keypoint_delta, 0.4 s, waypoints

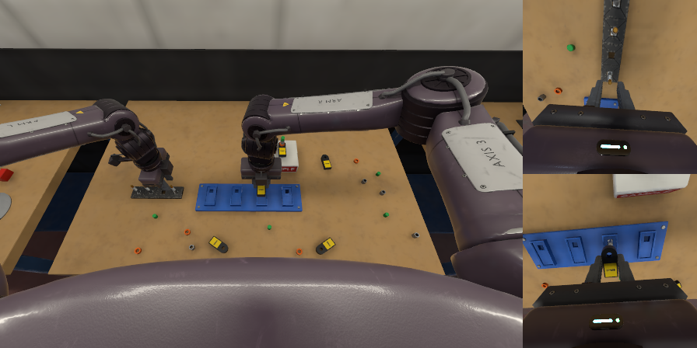R 0 602 313, 0 100 0, 100 0 0, 27. L -309 619 327, 0 100 0, 1 0 100, 26. Base. Head 0 60. Camera 702, 0 86 50, 100 0 0

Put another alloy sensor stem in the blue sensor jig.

R502500500527499501473500501 L502500500 B500500500 E501500
